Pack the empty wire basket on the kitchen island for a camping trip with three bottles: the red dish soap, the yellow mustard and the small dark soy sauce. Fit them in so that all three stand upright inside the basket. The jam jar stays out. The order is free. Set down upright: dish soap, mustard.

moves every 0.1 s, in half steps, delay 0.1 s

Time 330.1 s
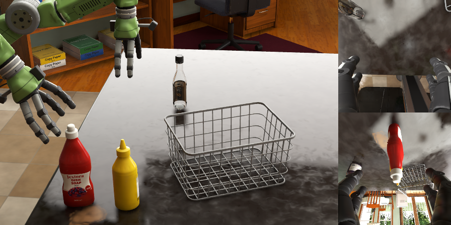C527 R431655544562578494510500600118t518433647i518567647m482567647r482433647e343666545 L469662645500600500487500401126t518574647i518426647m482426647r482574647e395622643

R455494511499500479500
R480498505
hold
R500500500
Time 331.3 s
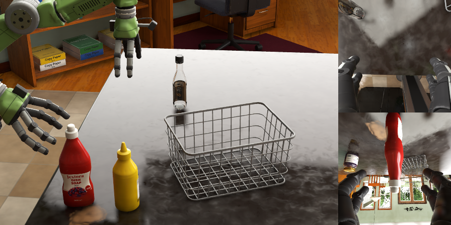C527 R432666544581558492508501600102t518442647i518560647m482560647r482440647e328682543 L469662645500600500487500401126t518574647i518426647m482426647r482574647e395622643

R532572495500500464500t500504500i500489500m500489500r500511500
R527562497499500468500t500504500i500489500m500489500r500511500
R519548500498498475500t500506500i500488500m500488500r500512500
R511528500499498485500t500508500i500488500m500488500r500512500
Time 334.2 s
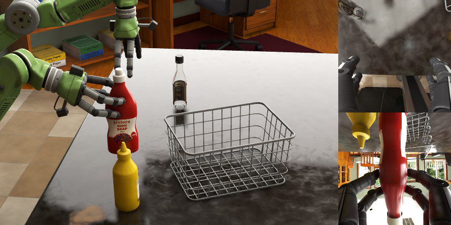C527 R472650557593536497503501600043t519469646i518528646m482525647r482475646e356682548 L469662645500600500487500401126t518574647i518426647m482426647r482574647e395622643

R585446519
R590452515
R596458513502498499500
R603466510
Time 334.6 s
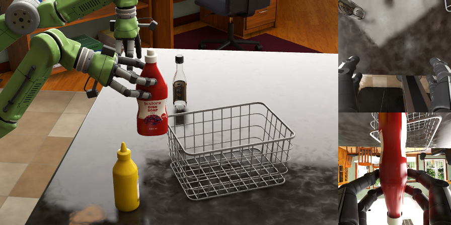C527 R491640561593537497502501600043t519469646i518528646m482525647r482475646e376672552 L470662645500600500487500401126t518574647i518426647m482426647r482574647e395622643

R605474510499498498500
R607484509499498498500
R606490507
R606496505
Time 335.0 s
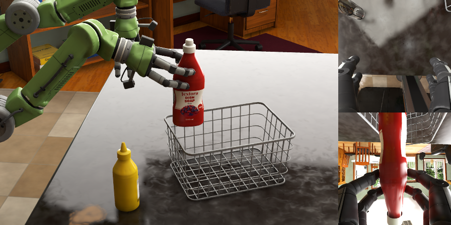C527 R514636563593537499501501600043t519469646i518528646m482525647r482475646e393660554 L470662645500600500487500401126t518574647i518426647m482426647r482574647e395622643

R604500506
R598506506501498497500
R589510505
R572514505
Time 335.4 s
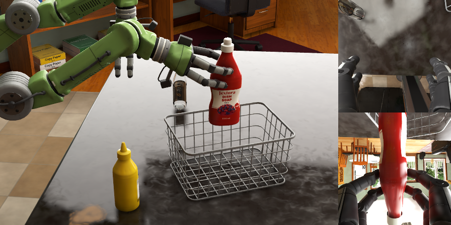C527 R537637565593537499501500600043t519469646i518528646m482525646r482475646e406645555 L470662646500600500487500401126t518574647i518426647m482426647r482574647e395622643

R551510505
R524504502
R504498499
hold
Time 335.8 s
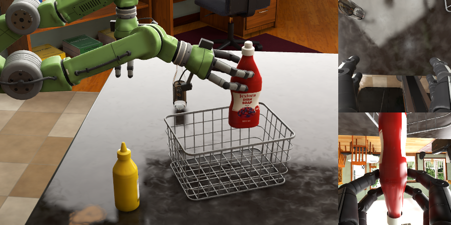C527 R547639566593537500500500600043t519469646i518528646m482525646r482475646e412631555 L470662646500600500487500401126t518574647i518426647m482426647r482574647e395622643

hold
hold
hold
R492496496
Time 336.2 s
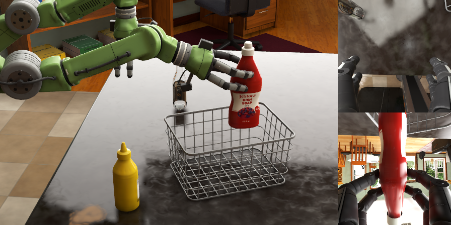C527 R547639566593537500500500600043t519469646i518528646m482525646r482475646e413631555 L469662646500600500487500401126t518574647i518426647m482426647r482574647e395622643

R490494497
hold
hold
hold
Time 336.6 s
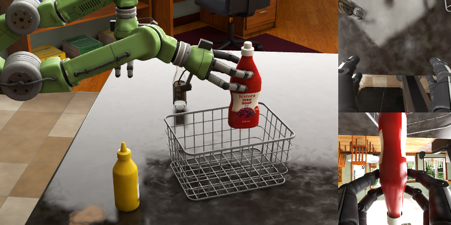C527 R546639566593537500500500600043t519469646i518528646m482525646r482475646e412632555 L470662646500600500487500401126t518574647i518426647m482426647r482574647e395622643

hold
R493498498 L497502497
R493510498e504506499 L497512497e508520499
R495526498e504520499 L496528499e508534499
R495540498e504534499 L496542499e506546500
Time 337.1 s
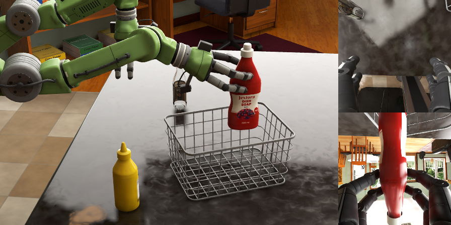C527 R546641566593537500500500600043t519469646i518528646m482525646r482475646e412633555 L470664645500600500487500401126t518574647i518426647m482426647r482574647e395623643

R495546498e502540499 L497552499e504552501
R493546498e502540499 L497548497e504550501
R493540498e502536499 L495540498e504544501
R493530498e504532501 L494536500e504540501
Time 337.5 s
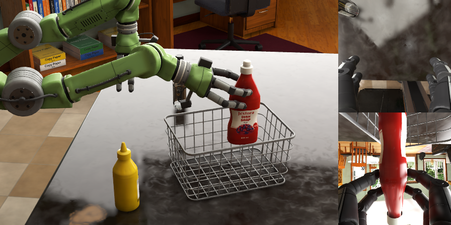C527 R546652565593537500500500600043t519469646i518528646m482525646r482475646e412642555 L470675645500600500487500401126t518574647i518426647m482426647r482574647e395633643

R493534498e504532501 L494538500e506540500
R493534498e504532501 L496538499e506542500
R495532498e504532501 L497536499e506540500
R495536498e504534501 L497540499e506542500
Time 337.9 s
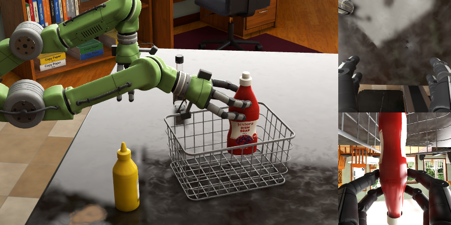C527 R546660565593537500500500600043t519469646i518528646m482525646r482475646e412650555 L470683646500600500487500401126t518574647i518426647m482426647r482574647e395642643

R495534498e504534501 L495536498e506540500
R494524500e504530501 L495526498e506532500
R494506500
R493496498
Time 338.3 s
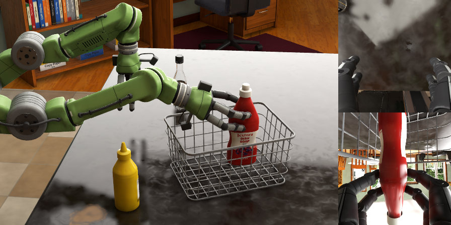C527 R546667566593537500500500600043t519469646i518528646m482525646r482475646e412660555 L470690645500600500487500401126t518574647i518426647m482426647r482574647e395650643

L496496499
hold
hold
R494524506497498499500
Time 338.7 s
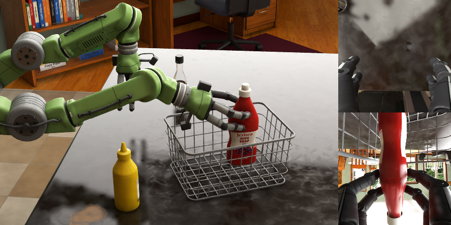C527 R546666565593537500500500600043t519469646i518528646m482525646r482475646e412659555 L469690645500600500487500401126t518574647i518426647m482426647r482574647e395650643

R494550513497496499500
R491562512
R493544505
R494532500
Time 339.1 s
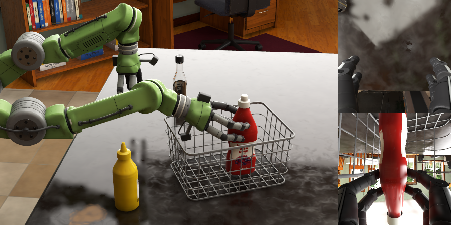C527 R546676567593536501499501600043t519470646i518528646m482525646r482475646e411663555 L470690646500600500487500401126t518574647i518426647m482426647r482574647e395650643

R493524498
R493508498
hold
hold
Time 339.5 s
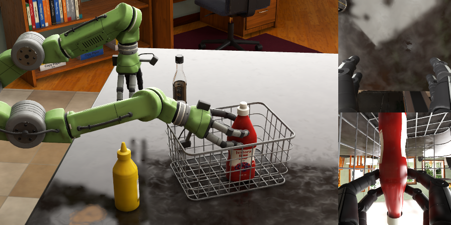C527 R546681568593536501499501600043t519469646i518528646m482525646r482475646e411665556 L470690645500600500487500401126t518574647i518426647m482426647r482574647e395650643

hold
Rt500513496i500479494m500479493r500520493
Rt500501500i500499500m500499500r500501500
Rt500499500i500501500m500501500r500499500
Rt500499500i500501500m500501500r500499500
Rt500498500i500501500m500501500r500499500
Rt500498500i500502500m500502500r500498500
Rt500492500i500509500m500513500r500489500
Rt500489500i500512500m500516500r500485500
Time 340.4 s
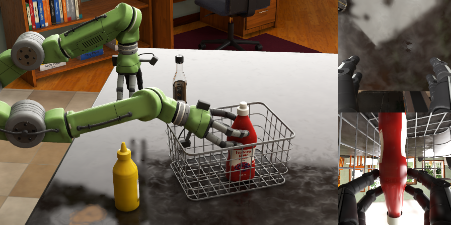C527 R546681568593536501499501600053t519464647i518533647m482530647r482469646e411665556 L469690646500600500487500401126t518574647i518426647m482426647r482574647e395650643

Rt500493500m500512499r500488500 Lt500499500i500501500m500501500r500499500
R497478497501500502500 L505488509499496492500t500494500i500506500m500506500r500494500
R497450497499500504500i500502500 L520474527498492477500t500495500i500505500m500505500r500495500
R488418496499500509500m500501500 L531464540497488467500t500496500i500504500m500505500r500495500
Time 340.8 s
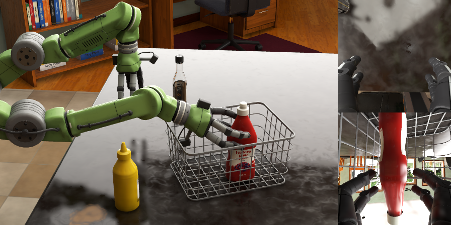C527 R546678567593537501499501600070t519457647i518543647m482542646r482458646e411664556 L471688647504600500489500401124t518570647i518430647m482430647r482570647e395650643

R473402495500500513500 L532460544497486463500t500497500i500504500m500504500r500496500
R451400492501502515500e506472498 L534460543499486462500t500497500i500505500m500504500r500496500e504548518
R431416484500502517500e498484501 L534460541502486463500t500497500e508550516
R414440479500502517500 L533464539502486463500t500501500i500501500
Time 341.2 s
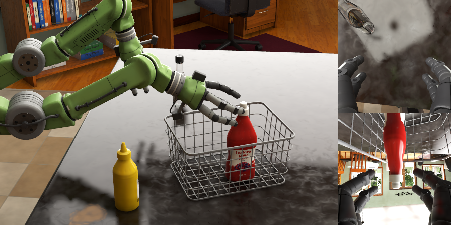C527 R539660567589545500499501600070t519457647i518543647m482543646r482458646e412659555 L479681656529596499498500400114t518566647i518436647m482435647r482565647e393657647

R404456474499502515500 L535462541502484463500t500495502i500509502m500510502r500490502
R394474469500502517500 L533462539502484463500t500499500i500499500m500500499r500500499
R392482464500502517500 L534458537504486463500t500496501i500505501m500505501r500495501
R393492461500502517500 L534460537506486464500t500501499i500496499m500495499r500505499
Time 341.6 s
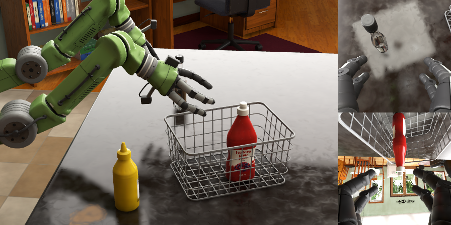C527 R519652562584554500500501600070t519457647i518543647m482543646r482458646e406664554 L487673664551586504509499400108t518563648i518439648m482440647r482560647e393664650

R395500461500504517500 L535462539506486464500t500501499i500497499
R397506460500504517500 L532466537507486466500
R399508459500502519500 L529470534508488468500
R400512457500502519500 L519478523507492476500
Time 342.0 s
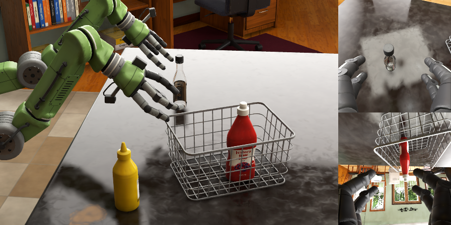C527 R498652555578562498501501600070t519457647i518543647m482543646r482458646e398670551 L495665673569571513519500402111t518564647i518437647m482436647r482564647e393669652

R397514456500502519500 L508490510
R397518454500502519500
R399520453500504517500
R404526455500504517500e457518479 Le502498499
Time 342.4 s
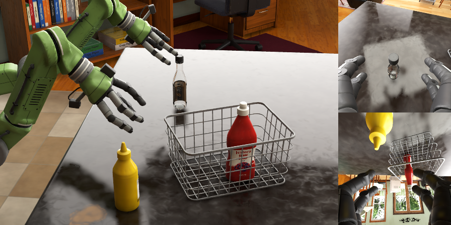C527 R477655546571570498502501600070t519457647i518543647m482543646r482458646e390674546 L498663675574565516521500402112t518564647i518436647m482436647r482564647e393671652

R410532462500502517500
R426536471501502515500
R441538483500502513500e451510492
R463528490500502511500e461502497 Le506504500
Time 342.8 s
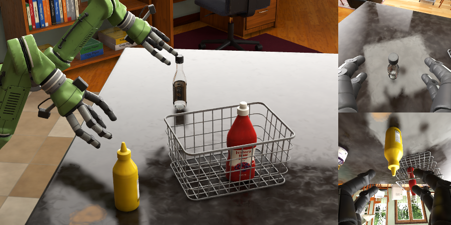C527 R460662540565576497504500600070t519457647i518543647m482543646r482458646e379678543 L498663675574565516521500402112t518564647i518436647m482436647r482564647e393671652

R482514496
hold
hold
R497500499
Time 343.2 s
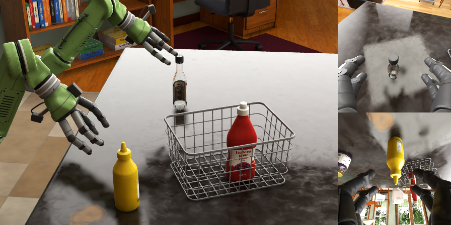C527 R457665539562579497504501600070t519457647i518543647m482543646r482458646e374679542 L498663675574565516521500402112t518564647i518436647m482436647r482564647e393672652

hold
hold
L493496498
R497500499
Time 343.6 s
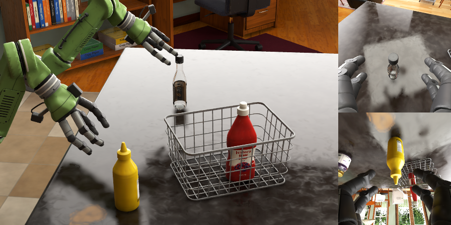C527 R457665539561579497504501600070t519457647i518543647m482543646r482458646e374679542 L497663675574565516521500402112t518564647i518436647m482436647r482564647e393672652

hold
hold
L510530503t500495500i500502500m500502500r500498500
L524562507t500490500i500508500m500508500r500492500
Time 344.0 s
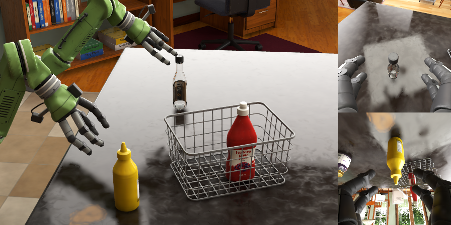C527 R457665539561579497504501600070t519457647i518543647m482543646r482458646e374679542 L497663675574565516521500402111t518564647i518436647m482436647r482564647e393672652

L530584508498500501500t500487500i500511500m500511500r500489500
L532582508t500491500i500511500m500511500r500489500
L528578507i500511500m500511500r500489500
L523568505t500497500i500511500m500511500r500489500
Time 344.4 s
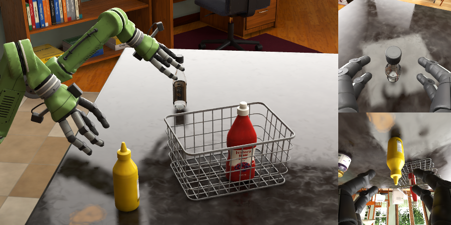C527 R457665539561579497504501600070t519457647i518543647m482543646r482458646e374679542 L504680677574566516521500402087t518551647i518448647m482447647r482553647e393678652

L516554503t500496500i500512500m500511500r500489500
L510540503t500494500i500512500m500512500r500488500
L505522502t500492500i500512500m500512500r500488500
Lt500492500i500512500m500512500r500488500
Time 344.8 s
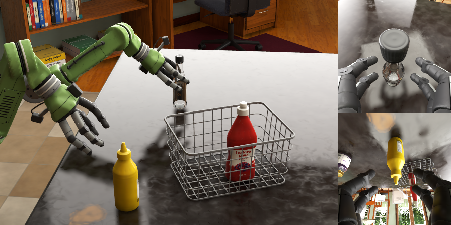C527 R457665539561579497504501600070t519457647i518543647m482543646r482458646e374679542 L508691678574566516521500402068t518545647i518462647m482461647r482539647e393682652

Lt500492500i500512500m500512500r500488500
Lt500489500i500512500m500512500r500488500
Lt500488500i500512500m500513500r500487500
Lt500488500i500506500m500499500r500500499
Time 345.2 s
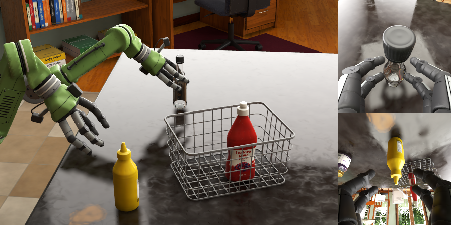C527 R457665539561579497504501600070t519457647i518543647m482543646r482458646e374679542 L508691678574565516521500402042t518534647i518476647m482472647r482527647e393682652

Lt500488500i500505500
Lt500498499i500505498m500508497r500492497
L497498499t500494497i500516494m500521494r500479495
Lt500486493i500528487m500533487r500467488
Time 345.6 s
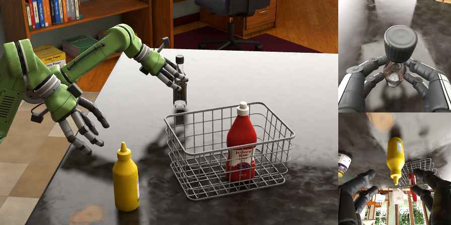C527 R457665539561579497504501600070t519457647i518543647m482543646r482458646e374679542 L508691678574566516521500402026t518523646i518481647m482473647r482528647e393682652

L500486487501502502500t500482493i500530485m500536485r500462485
L503468467499508503500t500488496i500521491m500529489r500466487
L510448444499512503500t500489496i500519491m500531487r500463485
L510436425499516504500t500487495i500521490m500533486r500460483
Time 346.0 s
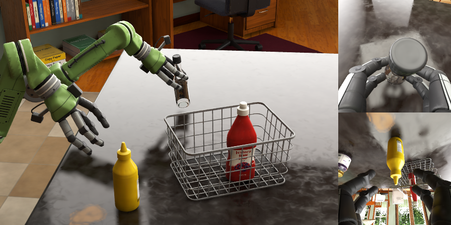C527 R457665539561579497504501600070t519457647i518543647m482543646r482458646e374679542 L509688673573567513518499402015t519519644i518488644m482476646r482528647e394681652

L513428411499518504500t499485494i500524488m500536483r500457480
L516430405499518504500t499483493i500527486m500539481r500455478
L518432407499518504500r500457479
L519434409499520504500i500526486
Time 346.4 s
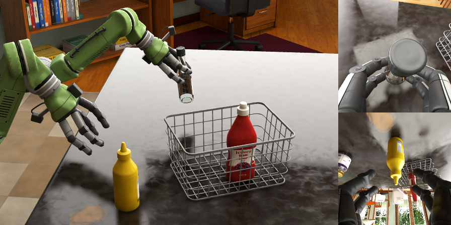C527 R457665539561579497504501600070t519457647i518543647m482543646r482458646e374679542 L512674655572569504506500400014t519519644i518488644m482476646r482528647e400672647

L519436409499520504500
L520440406499520504500
L519440404499520504500
L517440403499522504500
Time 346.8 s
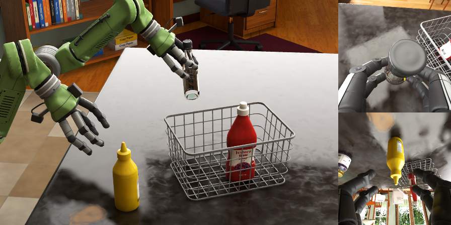C527 R457665539561579497504501600070t519457647i518543647m482543646r482458646e374679542 L516662636570572494492500400014t519519644i518488644m482476646r482528647e407660641

L515440404501522502500e534444465
L514446402501522502500e535448462
L516452401501522502500
L519458398501522502500
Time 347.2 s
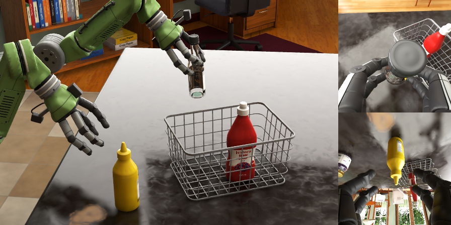C527 R457665539561579497504501600070t519457647i518543647m482543646r482458646e374679542 L520651615566574484477500403014t519518644i518488644m482476646r482528647e413649634

L521468397499522503500
L522476395499522503500
L522486395500520500500t500484493i500525487m500539480
L521496397500518500500
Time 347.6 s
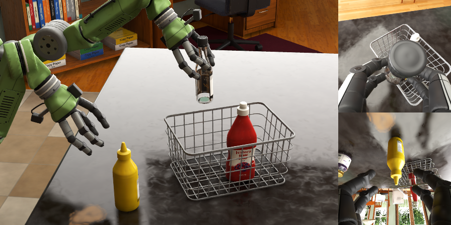C527 R457665539561579497504501600070t519457647i518543647m482543646r482458646e374679542 L525645593561575475462499407014t519518644i518488644m482476646r482528647e419635626

L518506411500516500500
L513510430499512498500
L508510457499508498500
L502504482
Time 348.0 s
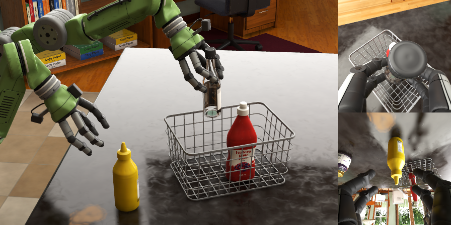C527 R457665539561579497504501600070t519457647i518543647m482543646r482458646e374679542 L529647576557576469453500412013t519518644i518489644m482477646r482528647e422625618

hold
hold
Lt499485494i501524488r501456478
hold
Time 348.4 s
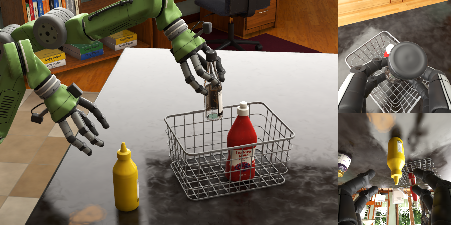C527 R457665539561579497504501600070t519457647i518543647m482543646r482458646e374679542 L529647575557576468452500412013t519518644i518489644m482477646r482528647e422623617

hold
L495500504
hold
hold
hold
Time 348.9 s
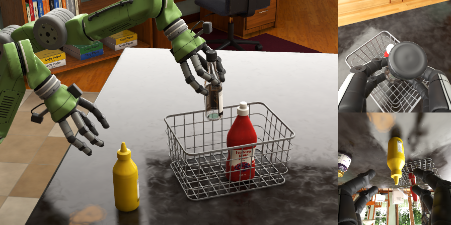C527 R457665539561579497504501600070t519457647i518543647m482543646r482458646e374679542 L529647575558575468452500412013t519518644i518489644m482477646r482528647e423624617

L501536502497494503500
L506574500496488506500
L506608500496486508500t499486494i501523489m501539480r501456477
L506610498497488503500
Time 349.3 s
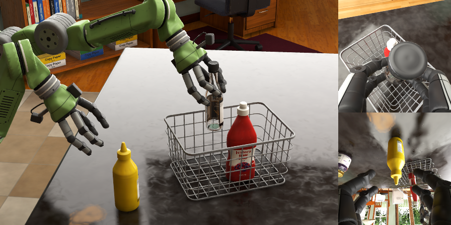C527 R457665539561579497504501600070t519457647i518543647m482543646r482458646e374679542 L530657575557576470457497410013t519518644i518489644m482477646r482528647e423627617

L501614502497492503500e501578497
L499602503
L497586503
L494568502
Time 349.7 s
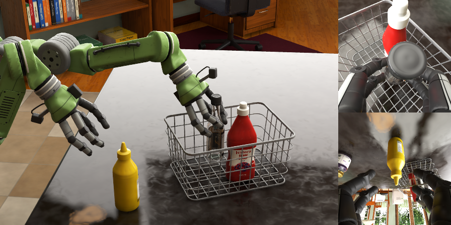C527 R457665539561579497504501600070t519457647i518543647m482543646r482458646e374679542 L532680575556578471461494408013t519518644i518489644m482476646r482527647e423642616

L494548500
L494534500
L496516499
hold
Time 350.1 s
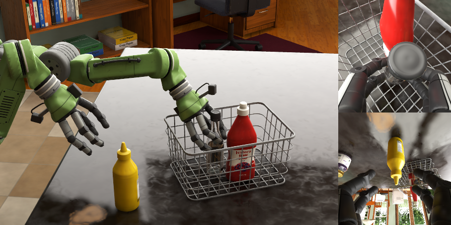C527 R457665539561579497504501600070t519457647i518543647m482543646r482458646e374679542 L531690574557577471461494408013t519518644i518489644m482476646r482527647e422649616

Lt499486495i501523489m501539480r501456477
Li501523489m501539480r501456477
Rt500497500i500503500m500503500r500497500 Lt499490496i501517492m501531487r501465485
Rt500492500i500508500m500508500r500491500 L497500503t500496499i500506498m500511497r500487497
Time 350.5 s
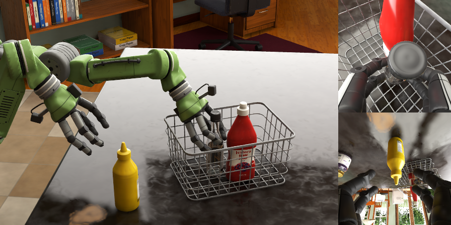C527 R457665539561579497504501600070t519457647i518543647m482543646r482458646e374679542 L531690574557577471461495408013t519518644i518489644m482476646r482527647e422649616

Rt500487500i500513500m500514500r500486500 L497498503t500501500i500499500m500499500r500501500
Rt500484500i500517499m500517500r500483500 Lt500501500m500499500r500501500
Rt500483500i500517499m500517500r500483500 Lt500502500i500499500m500499500r500501500
Rt500489500 Lt500502500i500498500m500498500r500501500
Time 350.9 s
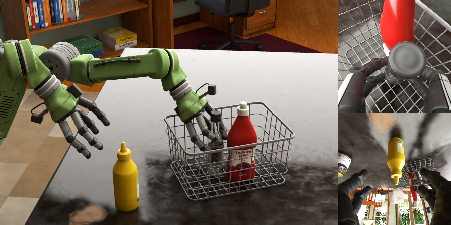C527 R457665539561579497504501600101t519441647i518558647m482558647r482442647e374679542 L532690575557577471461495408017t519520645i518487645m482474647r482530647e422649616

Ri500506500 Lt500506500i500492500m500495500r500504499
Lt499514501i500477501m500489500r500510499
Lt499519501i500472501m500485500r500514499
Lt499514501i500480501m500489500r500509500
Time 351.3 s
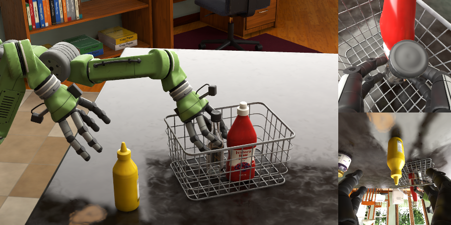C527 R457665539561579497504501600118t519433647i518567647m482567647r482433647e374679542 L532690575557577471461494408041t519530645i518473646m482467647r482536647e422649616

Lt500507501r500503500
R499498503 L496496499
R499500504
Lr500499500
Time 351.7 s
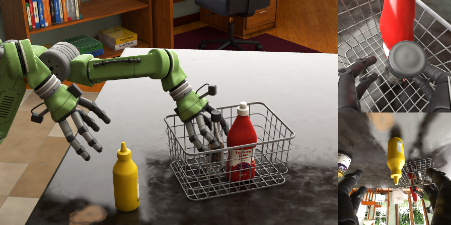C527 R457665539561579497504501600118t519433647i518567647m482567647r482433647e374679542 L532690574557577471461494408066t518541647i518459646m482459647r482542647e422649616

L494498502
hold
hold
R522532501500500506500t500507500i500494500m500495500r500505500 L494468502501500497500
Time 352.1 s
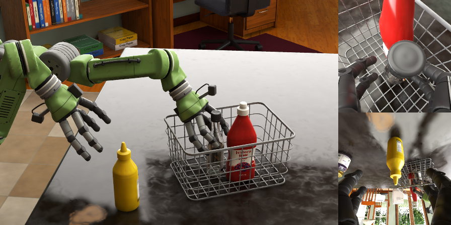C527 R457665539561579497504501600118t519433647i518567647m482567647r482433647e374679543 L531690574557577471461494408066t518541647i518459646m482459647r482542647e422649616

R546566503500500513500t500512500i500489500m500489500r500511500 L491438503
R557582505501500515500t500512500i500488500m500489500r500512500 L481410507502502499500
R553576505500500513500t500508500i500488500m500489500r500511500 L467404514
R542562504501500510500t500504500i500488500m500489500r500512500 L451402524502502499500
